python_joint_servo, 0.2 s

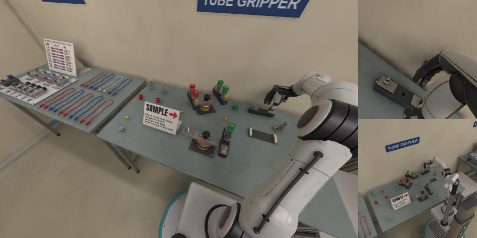R joints 17 34 75 8 45 -44, 795 -156 90, 0 0 -100, 100 6 0, 67, tips 21 22 177, 33 110 178, 9 111 178, -14 57 93, -30 56 85. Torso joints 400. Base. Camera 14 185 643, 61 25 -76, 38 -93 0
arm.servo_j([0.299, 0.585, 1.303, 0.145, 0.777, -0.769])
arm.gripper.move(0.067)
arm.move_thumb(0.021, 0.022, 0.177)
arm.move_index(0.033, 0.110, 0.178)
arm.move_middle(0.009, 0.111, 0.178)
arm.move_ring(-0.014, 0.057, 0.093)
arm.move_little(-0.030, 0.056, 0.085)
torso.move(0.400)
base.move(0.000, 0.000, 0.000)

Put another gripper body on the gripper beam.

arm.servo_j([0.297, 0.582, 1.308, 0.145, 0.775, -0.767])
arm.gripper.move(0.066)
arm.move_middle(0.009, 0.110, 0.178)
arm.move_little(-0.030, 0.056, 0.084)
